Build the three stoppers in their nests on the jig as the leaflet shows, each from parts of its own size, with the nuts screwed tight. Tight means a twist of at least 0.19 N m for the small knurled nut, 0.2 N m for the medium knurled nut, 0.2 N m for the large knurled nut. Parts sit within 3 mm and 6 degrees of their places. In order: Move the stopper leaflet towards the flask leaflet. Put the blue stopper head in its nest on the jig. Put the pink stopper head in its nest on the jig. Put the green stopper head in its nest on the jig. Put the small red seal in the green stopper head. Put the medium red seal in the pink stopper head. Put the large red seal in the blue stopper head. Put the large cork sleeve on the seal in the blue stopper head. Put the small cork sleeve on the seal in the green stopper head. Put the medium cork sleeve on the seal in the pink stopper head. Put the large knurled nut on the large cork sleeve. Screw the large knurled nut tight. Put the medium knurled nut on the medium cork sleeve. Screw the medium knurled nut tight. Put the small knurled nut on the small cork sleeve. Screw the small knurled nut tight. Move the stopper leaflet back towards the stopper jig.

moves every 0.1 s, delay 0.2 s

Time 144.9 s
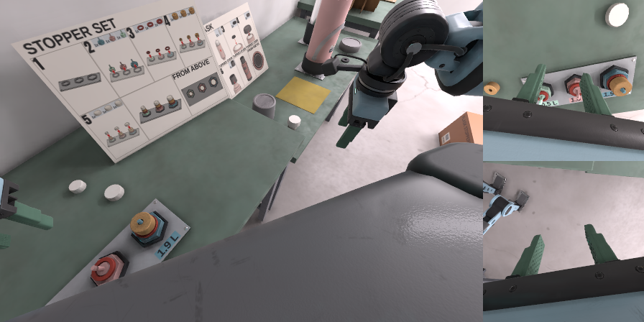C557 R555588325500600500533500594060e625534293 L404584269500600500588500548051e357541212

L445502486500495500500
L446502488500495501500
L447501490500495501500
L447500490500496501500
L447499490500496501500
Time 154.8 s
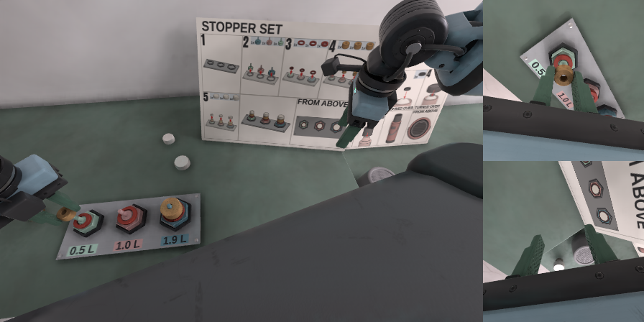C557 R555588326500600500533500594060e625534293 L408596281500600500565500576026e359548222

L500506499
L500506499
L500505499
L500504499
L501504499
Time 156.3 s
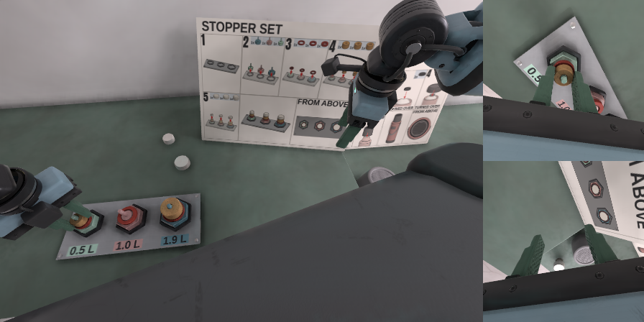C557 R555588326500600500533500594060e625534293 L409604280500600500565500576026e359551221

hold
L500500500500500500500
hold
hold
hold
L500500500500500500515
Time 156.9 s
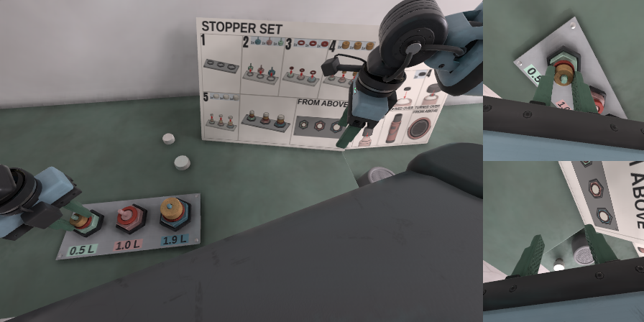C557 R555588325500600500533500594060e625534293 L409604280500600501565500576026e359551221

L500500500500500500512
hold
hold
L500497500
L500490500
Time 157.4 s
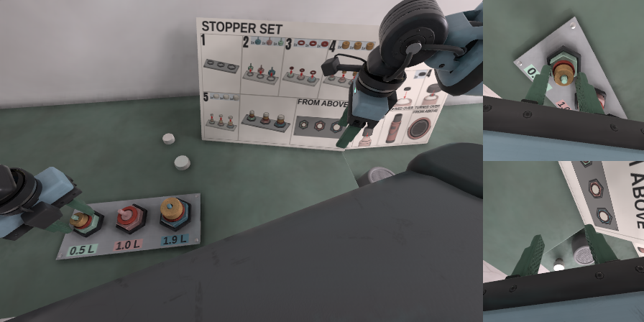C557 R555588326500600500533500594060e625534293 L409604280500600501565500576038e359551221

L497482501500502500520
L487475503499507500500
L475476505499512500500
L464488507500515500500
L456501507500517500500
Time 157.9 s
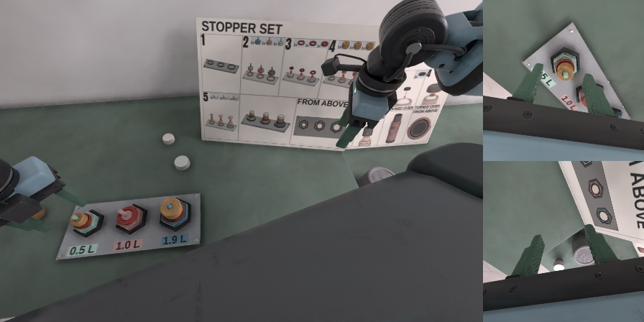C557 R555588326500600500533500594060e625534293 L405595281500600500570500571058e359549221

L454510506500517500500
L457513505500516500500
L461513507500515500500
L469513507500513501500
L480513505501509501500
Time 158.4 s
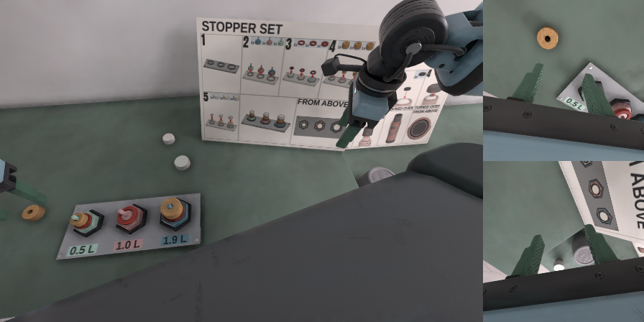C557 R555588326500600500533500594060e625534293 L382598285501600500589499546058e357548213

L491511503501505501500e500499500
L497506501500502500500
hold
hold
L499506500
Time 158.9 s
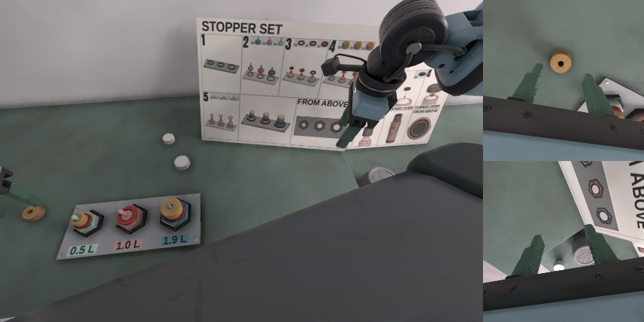C557 R555588326500600500533500594060e625534293 L374603287501600500594499535058e357548212

L497513499
L498519499
L499521499
L499518500
L499513500
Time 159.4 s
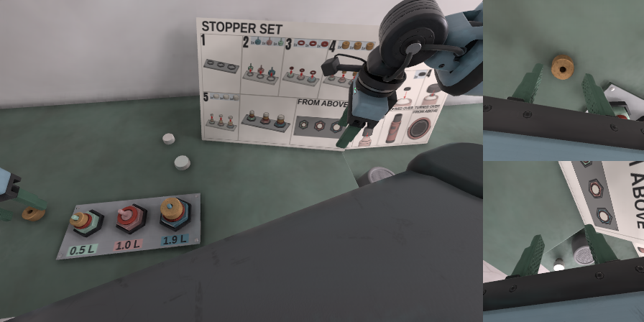C557 R555588326500600500533500594060e625534293 L374609287501600500593500535058e357550211

hold
L500502500
hold
L500500500500500500466
L500500500
L500501500
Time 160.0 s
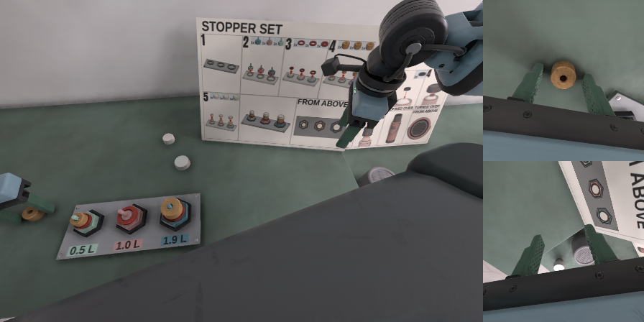C557 R555588326500600500533500594060e625534293 L373614287500600500594500535058e357552212

hold
hold
hold
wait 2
L499491500
L501480500500500501500
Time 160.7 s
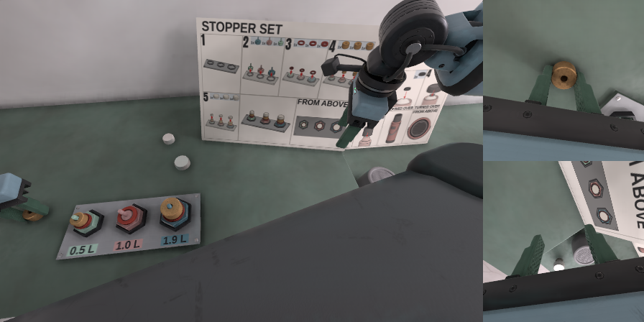C557 R555588326500600500533500594060e625534293 L373614287500600500594499535032e357552212

L508469501
L517464502
L530468501
L540475499e501492512
L547485498
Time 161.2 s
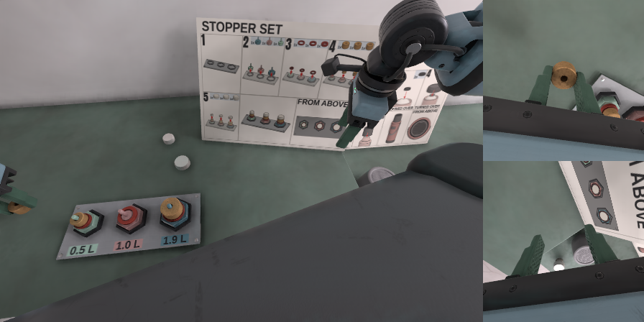C556 R555588326500600500533500594060e625534293 L378600287499600501593500536032e357549212

L550491499
L551496499
L549497498
L550498496e509501528
L551499496e511500531
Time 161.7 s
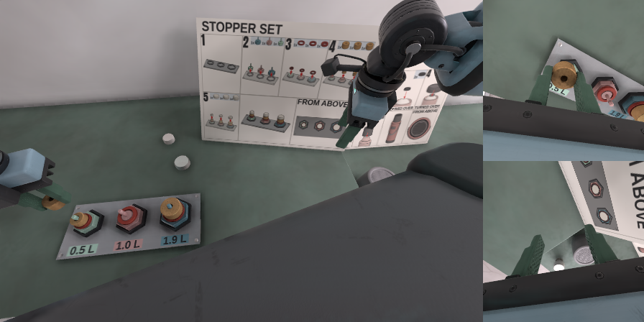C557 R555588326500600500533500594060e625534293 L405594286499600500594501535032e359548223

L548499496
L542501496
L529505497
L516508497
L506506498
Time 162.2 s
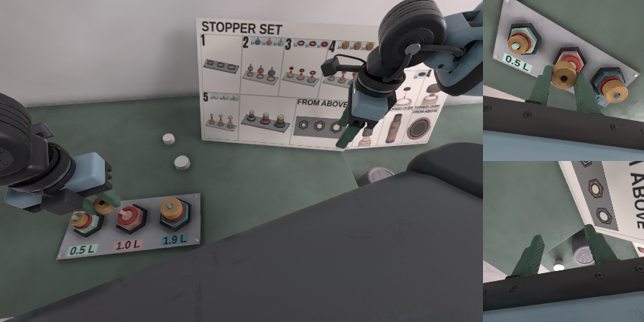C557 R555588326500600500533500594060e625534293 L430594284499600500594501535032e366549240

hold
L500500500
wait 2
L501501499
L501502499
L501503499
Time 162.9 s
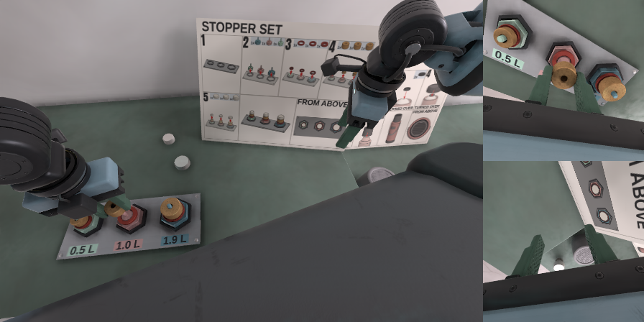C557 R555588326500600500533500594060e625534293 L432596283500600500594500535032e368551242

L500505499
L500506500
L499506500
L499506500
L499506499
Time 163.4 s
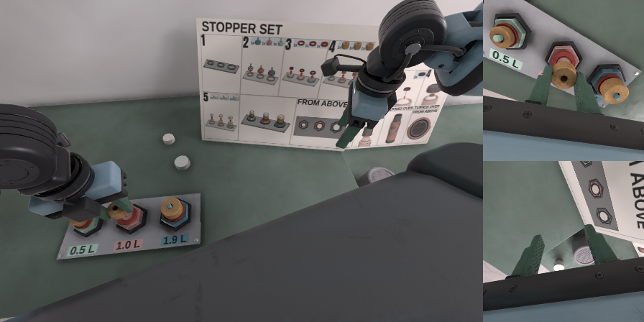C557 R555588326500600500533500594060e625534293 L433598283500600500594500535032e368552242

L499505499
L500505500
L500505501
L500506501
L500506500
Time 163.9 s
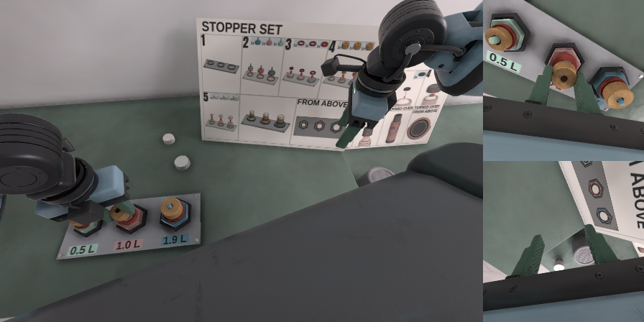C557 R555588326500600500533500594060e625534293 L432601283500600500594500535032e368553241

L501505500
L500505500
L500505500
L500504500
hold
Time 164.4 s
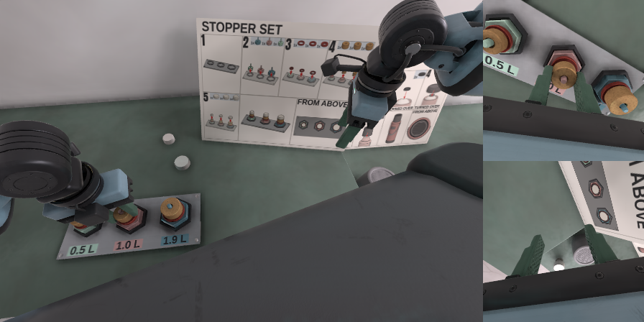C557 R555588326500600500533500594060e625534293 L432604283500600500594500535032e368555241

hold
L500501500500500500514
L500500500500500500513
hold
L500500500
L500494500
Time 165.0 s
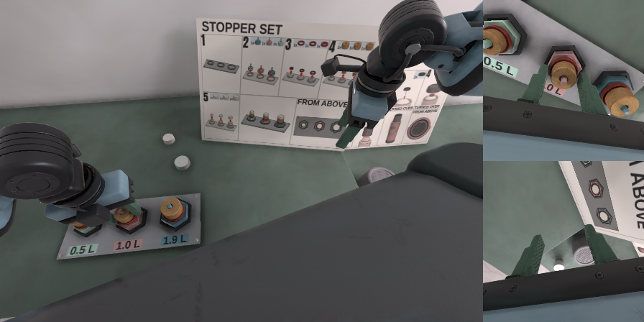C557 R555588326500600500533500594060e625534293 L432605283500600500594500535046e368555241

L500483499
L503470503500500500520
L506459510e505477515
L512461521
L521472532
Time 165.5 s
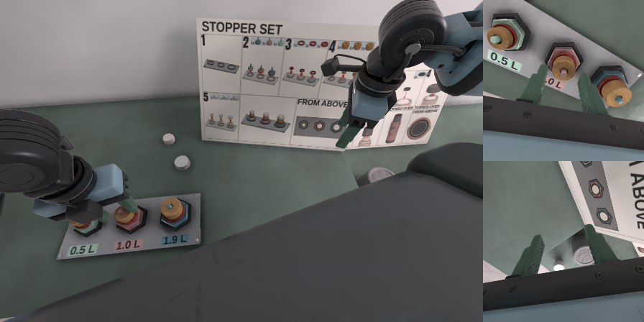C556 R555588326500600500533500594060e625534293 L433597283500600500594500535046e368552242

L527486541
L528497547
L528506549
L528513549
L524522542
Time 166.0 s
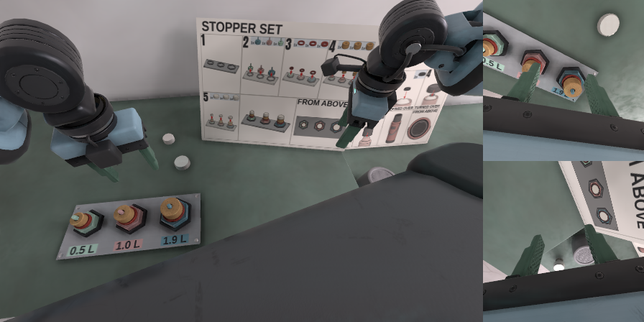C557 R555588326500600500533500594060e625534293 L444585301500600500594500535065e381545260

L517532532e524511516
L509535521e515514508
L503530510e506514502
L500519503e501509499
L499509500
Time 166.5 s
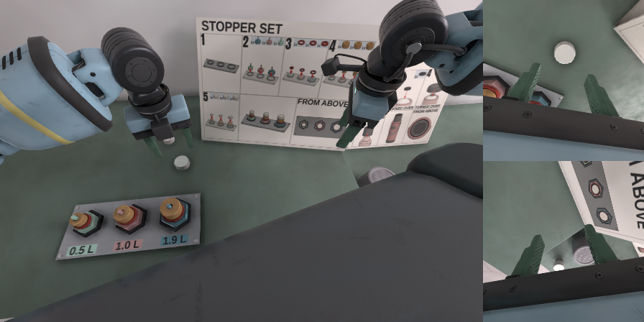C557 R555588325500600500533500594060e625534293 L455597321500600499593501535065e397550272

hold
hold
L500501500
hold
L500501500
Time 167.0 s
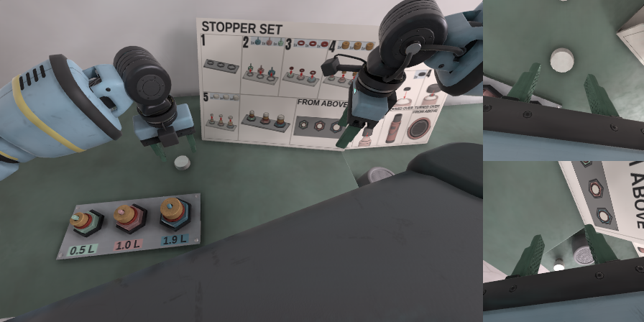C557 R555588326500600500533500594060e625534293 L455602322500600500594500535065e397552272

L499507500
L498514501
L498520501
L498522501
L498519500
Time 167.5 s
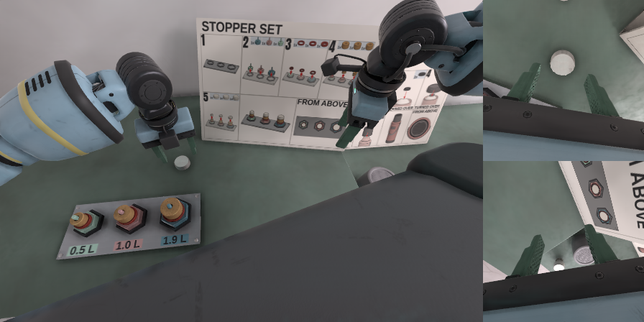C557 R555588326500600500533500594060e625534293 L455606322500600500594500535065e397554271

L500512501
L501506501
hold
hold
L500499500500500500466
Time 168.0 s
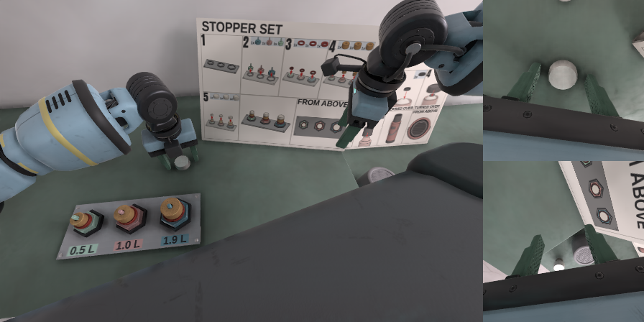C557 R555588326500600500533500594060e625534293 L455614323500600500594500535065e398558271

L500500499
L500500499
hold
hold
hold
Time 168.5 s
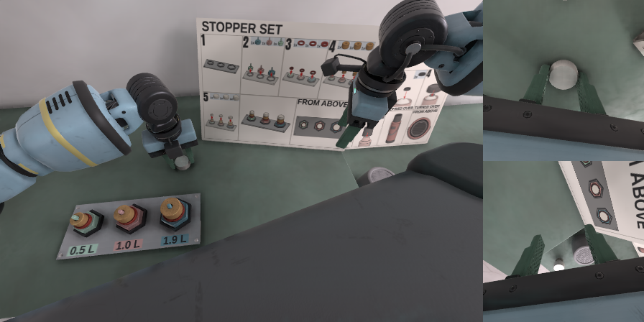C557 R555588326500600500533500594060e625534293 L455614322500600500594500535040e397558271

L500491499
L500482497
L502472489e493485499
L503468478e489483496
L504471467e486487493
L504477459e484492490
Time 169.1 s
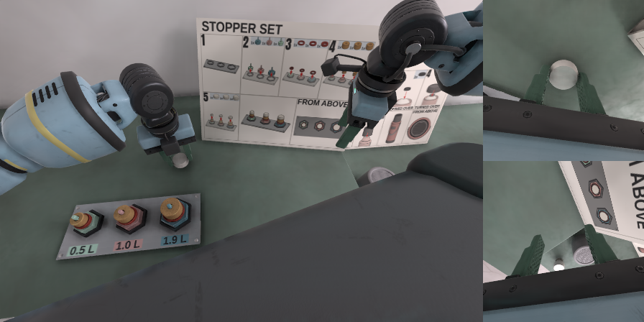C557 R555588325500600500533500594060e625534293 L455607320500600500594500535040e396555270

L502482455e483495489
L501483454e484495489
L502489456e487497490
L503494461
L503502472
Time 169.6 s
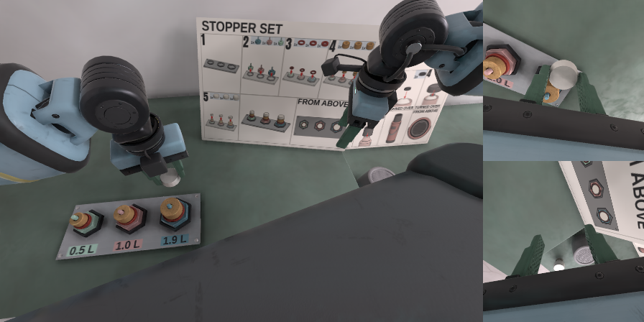C557 R555588325500600500533500594060e625534293 L456594298500600501594500535040e387550265

L501507485
L500505495
hold
hold
L501501500
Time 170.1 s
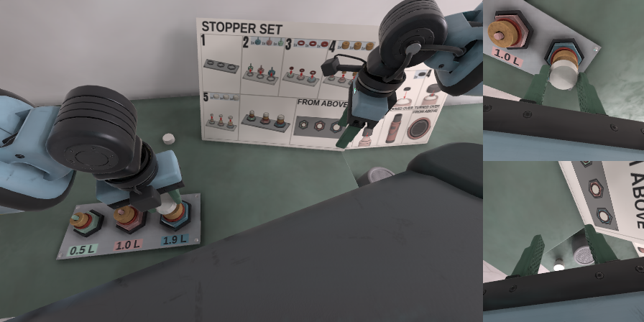C557 R555588326500600500533500594060e625534293 L457594286500600500594500535040e384551263

L501502501
L501503501
L500504500
L499505500
L499505501
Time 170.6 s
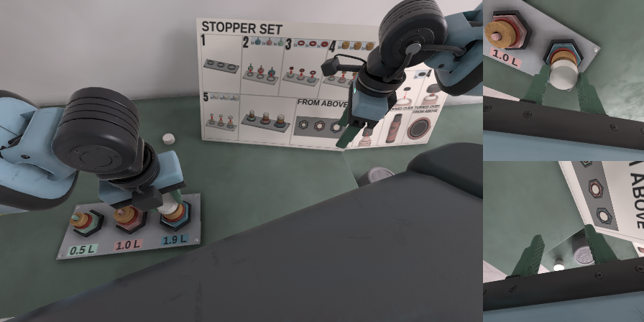C557 R555588326500600500533500594060e625534293 L457595286500600500594500535040e385551263

L499505501
L500506500
L500504499
L500503500
hold
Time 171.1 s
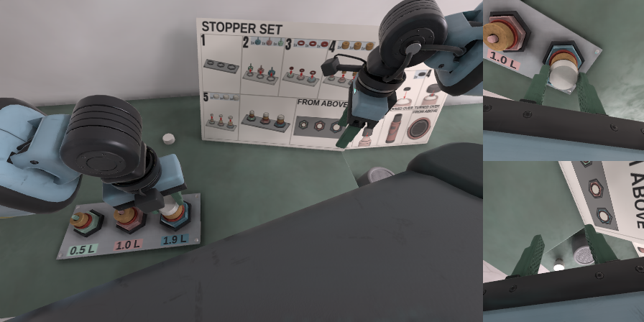C556 R555588326500600500533500594060e625534293 L457598286500600500594500535040e384553262

hold
L500503500500522499500
L500503500500543499500
L500504500500551500500
L500504500500551500500e499496500
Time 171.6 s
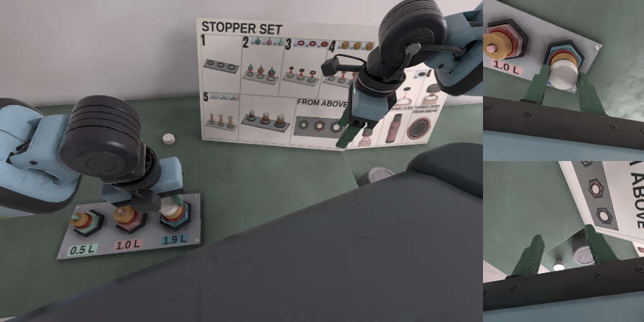C556 R555588326500600500533500594060e625534293 L457598286500600500599500514040e384553262

L500504500499551500500e499495500
L499504500499552500500
L499504500500552500500
L499504500500552500500
L500504500500551501500
